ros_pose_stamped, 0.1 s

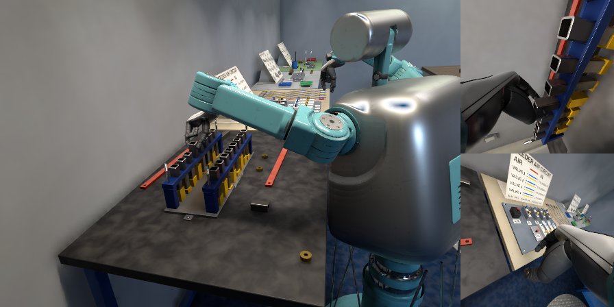R 519 -304 221, -1 0 -100, 94 -34 -1, 28, tips 15 17 124, 15 76 126, 6 44 74. L 550 361 138, -38 52 -76, -80 -60 -2, 9, tips 16 -31 124, 15 -64 125, 6 -45 63. Base. Camera -323 773 502, 78 -50 -39, -57 -82 -8
right_pose: {position: {x: 0.5187, y: -0.3036, z: 0.2214}, orientation: {x: -0.819, y: -0.574, z: 0.002, w: 0.003}}
right_gripper: {position: 0.0280}
right_thumb: {thumb_x: 0.0154, thumb_y: 0.0170, thumb_z: 0.1240}
right_index: {index_x: 0.0151, index_y: 0.0761, index_z: 0.1257}
right_middle: {middle_x: 0.0063, middle_y: 0.0438, middle_z: 0.0740}
left_pose: {position: {x: 0.5495, y: 0.3615, z: 0.1382}, orientation: {x: -0.843, y: 0.415, z: 0.303, w: 0.160}}
left_gripper: {position: 0.0087}
left_thumb: {thumb_x: 0.0159, thumb_y: -0.0308, thumb_z: 0.1240}
left_index: {index_x: 0.0150, index_y: -0.0645, index_z: 0.1250}
left_middle: {middle_x: 0.0063, middle_y: -0.0446, middle_z: 0.0627}
base: {forward: 0.0000, left: 0.0000, turn_left: 0.000}

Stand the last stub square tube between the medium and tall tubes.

right_pose: {position: {x: 0.5185, y: -0.3037, z: 0.2214}, orientation: {x: -0.819, y: -0.574, z: 0.002, w: 0.003}}
right_gripper: {position: 0.0277}
right_thumb: {thumb_x: 0.0153, thumb_y: 0.0170, thumb_z: 0.1240}
right_index: {index_x: 0.0151, index_y: 0.0759, index_z: 0.1257}
right_middle: {middle_x: 0.0063, middle_y: 0.0435, middle_z: 0.0738}
left_pose: {position: {x: 0.5515, y: 0.3614, z: 0.1252}, orientation: {x: -0.843, y: 0.415, z: 0.303, w: 0.160}}
left_gripper: {position: 0.0000}
left_thumb: {thumb_x: 0.0159, thumb_y: -0.0538, thumb_z: 0.1160}
left_index: {index_x: 0.0190, index_y: -0.0405, index_z: 0.1160}
left_middle: {middle_x: 0.0062, middle_y: -0.0446, middle_z: 0.0627}
base: {forward: 0.0000, left: 0.0001, turn_left: 0.000}
